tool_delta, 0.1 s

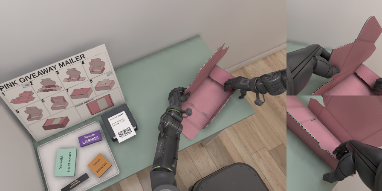R 404 915 426, 2 100 -2, -81 3 59, 58, tips 13 4 104, 18 75 105, 3 75 105, -10 76 102, -23 77 91. L 182 846 401, 75 45 49, 51 9 -85, 0, tips 13 -32 104, 17 -43 105, 4 -42 105, -10 -38 102, -24 -40 92. Base. Camera 1738, 0 91 41, 100 0 0

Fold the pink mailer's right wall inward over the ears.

R506500499499500498499t500500500i500500500m500500500r500500500l500500500 L498501501500500500500t499474487i499518491m500504498r501502499l500500500 B500500500
